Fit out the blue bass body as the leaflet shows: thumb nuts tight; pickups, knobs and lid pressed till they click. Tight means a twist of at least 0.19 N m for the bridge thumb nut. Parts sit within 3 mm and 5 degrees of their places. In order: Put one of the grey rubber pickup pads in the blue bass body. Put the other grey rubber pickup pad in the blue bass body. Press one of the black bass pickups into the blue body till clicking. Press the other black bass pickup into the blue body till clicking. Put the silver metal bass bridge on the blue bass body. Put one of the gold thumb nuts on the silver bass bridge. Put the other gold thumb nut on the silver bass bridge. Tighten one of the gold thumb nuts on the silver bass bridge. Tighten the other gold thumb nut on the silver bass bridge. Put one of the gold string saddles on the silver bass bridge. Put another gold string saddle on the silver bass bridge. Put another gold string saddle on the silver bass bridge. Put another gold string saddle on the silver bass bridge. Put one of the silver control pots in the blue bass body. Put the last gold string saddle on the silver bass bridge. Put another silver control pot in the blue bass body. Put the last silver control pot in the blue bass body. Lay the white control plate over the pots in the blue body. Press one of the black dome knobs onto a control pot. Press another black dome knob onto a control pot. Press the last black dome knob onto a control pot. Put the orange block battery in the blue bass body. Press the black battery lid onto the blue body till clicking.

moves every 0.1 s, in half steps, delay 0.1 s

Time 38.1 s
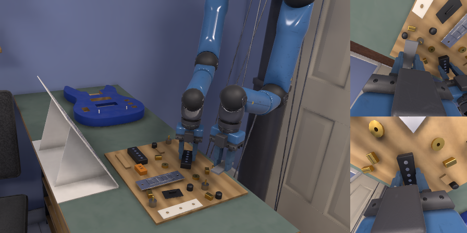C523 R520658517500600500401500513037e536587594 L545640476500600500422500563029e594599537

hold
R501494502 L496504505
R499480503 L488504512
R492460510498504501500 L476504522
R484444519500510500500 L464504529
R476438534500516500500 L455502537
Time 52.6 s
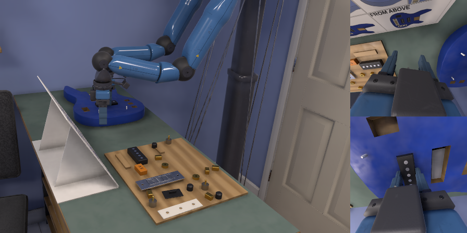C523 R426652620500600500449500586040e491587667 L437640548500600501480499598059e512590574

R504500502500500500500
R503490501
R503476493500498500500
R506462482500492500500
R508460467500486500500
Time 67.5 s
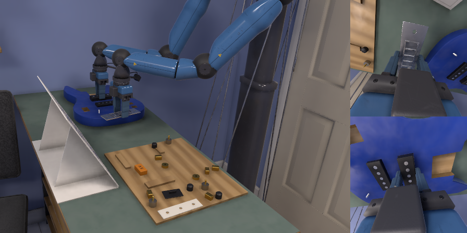C523 R416650636500600500448500586037e496592641 L452640565500600500435500576050e531581556

R500510500
R502520499
R502522499
R502520499
hold
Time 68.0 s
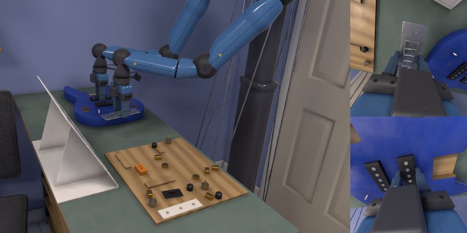C523 R416652637500600500448500586037e495592641 L452640565500600500435500576050e531581556

hold
hold
R502512499
R502506499
R502502499
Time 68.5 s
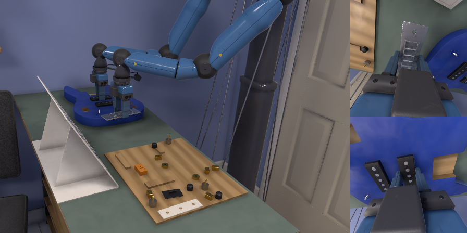C523 R416652637500600500448500586037e495592641 L452640565500600500435500576050e531581556

R502498499
hold
L503500501
hold
hold
R502498499500500500514
R502498499500500500508
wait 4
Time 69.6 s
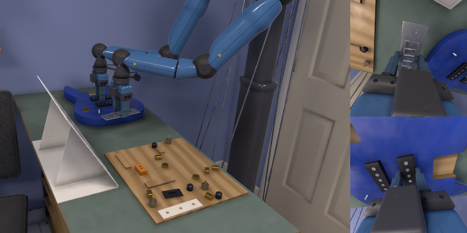C523 R416652637500600500448500586037e496592641 L452640565500600500435500576050e531581556

hold
hold
hold
R500498500
R502486499
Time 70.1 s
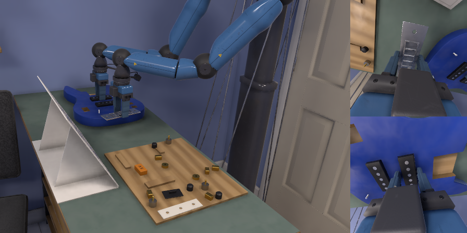C523 R416651636500600500448500586045e496592641 L452640565500600500435500576050e531581556

R505472492500498500500
R511464484500494500500
R521464473500488500500
R528470462500484500500
R532484450500480500500
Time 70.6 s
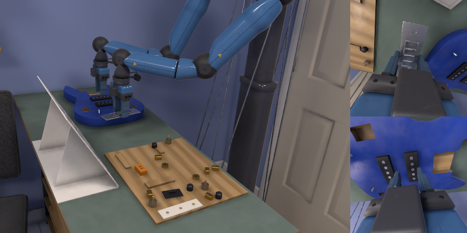C523 R418642633500600500444500583045e497593640 L452640565500600500435500576050e531581556

R537496442500478500489
R540502440499476498500
R539504441499476498500
R532504450500480500500
R525504461500486500500
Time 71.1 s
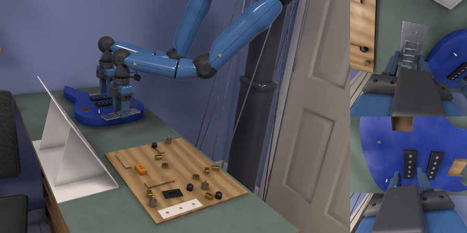C523 R429640616500600500427500568040e505596636 L452640565500600500435500576050e531581556

R518502475500490500500
R512504485
R506504494499498498500
hold
hold
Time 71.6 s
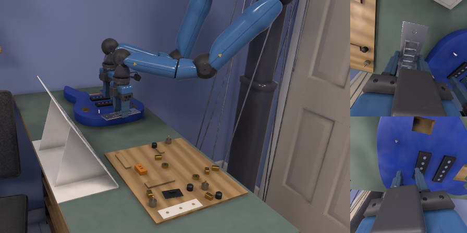C523 R432640611500600500422500563034e507596635 L452640565500600500435500576050e531581556

hold
B500497495
B501487481
B502475465
B502467454
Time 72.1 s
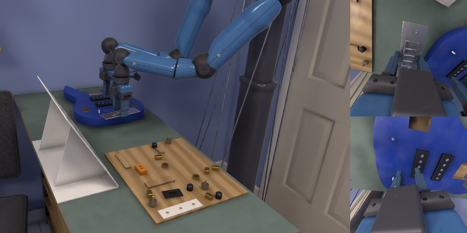C523 R432639615500600501424500565034e506596639 L450640569499600501437499578050e529581559

B502467452
B501473461
L503500498500498500500 B501485478
hold
hold
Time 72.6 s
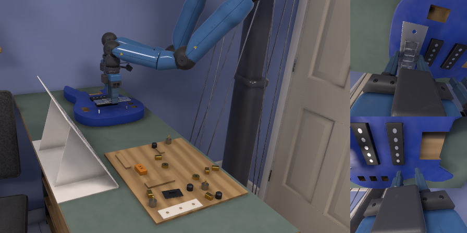C523 R424641652501600499434502575034e503596661 L436640604501600499448501586050e514581580

hold
hold
hold
hold
hold
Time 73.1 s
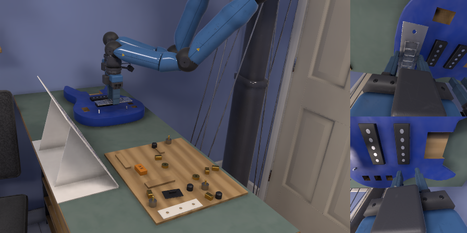C523 R426640649500600500434500575034e504596661 L437640600500600500448500585050e515581579

hold
R504500491501500502500
R503500493 L503500493 B500500500
R500502500500498500500 L502502499
R499504506499496498500 L499508503
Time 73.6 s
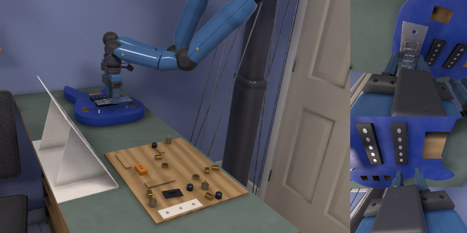C523 R426640649500600500434500575034e504596661 L438640600500600500448499585050e514581579

R497504507499490498500 L499514503
R497504502500484500500 L501518502
R499502498500480500500 L503518498
R499502498500480500500 L502514496
R500502500501484502500
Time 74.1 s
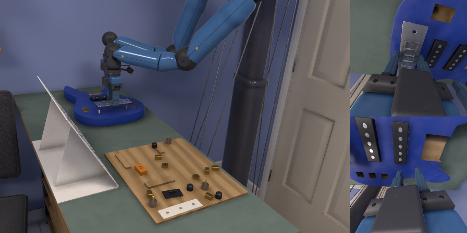C523 R425640650501600500426501567034e503596661 L437643601500600500448500586050e515581579

R498502501501488502500
R498504501500494500500 L499504503
L501508502
hold
L502504499
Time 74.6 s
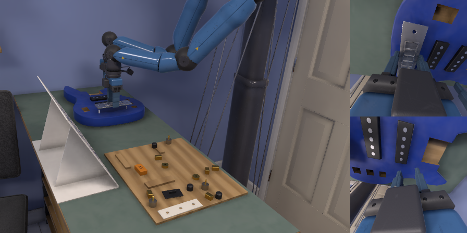C523 R425640650500600500420500560034e503596661 L438645601500600500448500586050e515581579

hold
hold
hold
hold
hold
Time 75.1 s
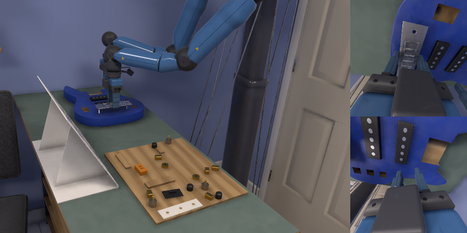C523 R425640650500600500420500560034e503596661 L438645601500600500448500586050e515581579

hold
R501502502
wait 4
L500502500
hold
hold
L499502503
L498504504
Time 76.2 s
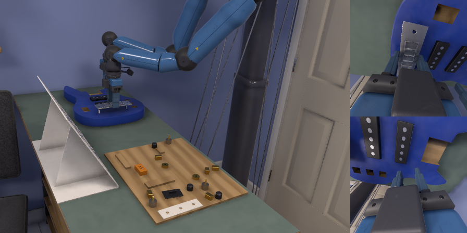C523 R425640650500600500420500560034e503596661 L437645601500600500448500586050e514581579

L498508504
L499512503
L501514502
L502514499
L500514500
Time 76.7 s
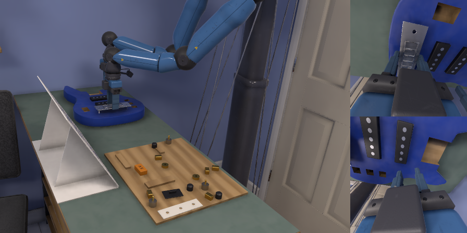C523 R425640650500600500420500560034e503596661 L437648601500600500448500586050e514580580

L500512500
hold
L500504500
hold
hold
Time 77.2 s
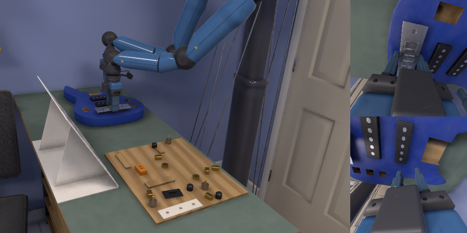C523 R425640650500600500420500560034e503596661 L437649601500600500448500586050e513580580

L502510499
L502518499
L500516500
L500510500
L500506500
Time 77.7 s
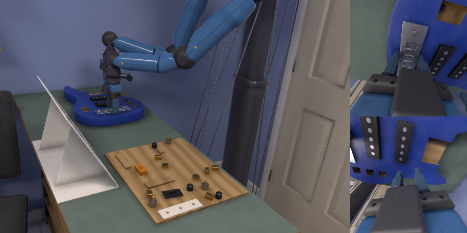C523 R425640650500600500420500560034e503596661 L437652601500600500448500586050e513579580

hold
hold
L500504500500500500514
L500504500500500500507
hold
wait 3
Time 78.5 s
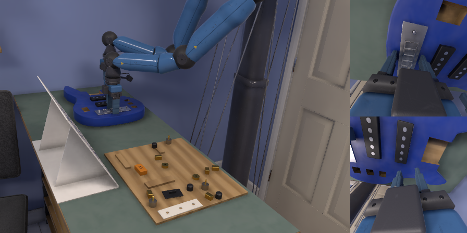C523 R425640650500600500420500560034e503596661 L437652601500600500448500585063e512579580

hold
hold
L501500502
L501492502
R501504497500498500500 L502478499
R502504492500496500500 L504464495
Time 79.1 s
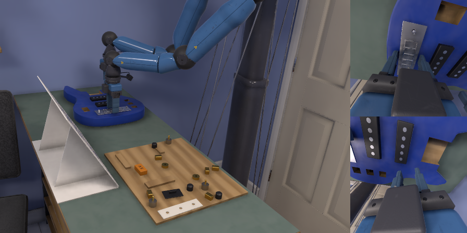C523 R425640650500600500420500560034e503596661 L437650601500600500448500585057e513579580

R505504481500492500500 L507458489500494500500
R506504468500488500500 L515462479500490500500
R508504455500482500500 L521474466500484500500
R510504444500478500500 L528490454500478500500
R512504439500476500500 L532500450500476500478
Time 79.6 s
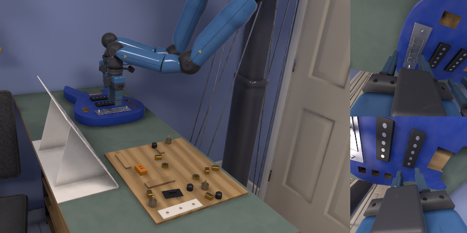C523 R426640642500600500413500550034e503596659 L441640595499600500440499580057e518584577

R512502439500474500500 L536502447499476498500
R510502444500478500500 L533504451499478498500
R508504455498482501500 L528504457500480500500
R505504471498488501500 L521504469500484500500
R502502485499494498500 L513504480500490500500
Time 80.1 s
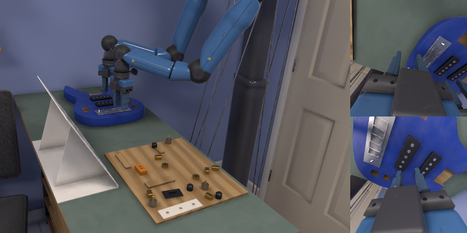C523 R429640627500600500405500531034e503595655 L449640582499600500425499566035e527590571

R500504493499496498500 L507504489499494498500
R501504497
hold
hold
hold
B499505505
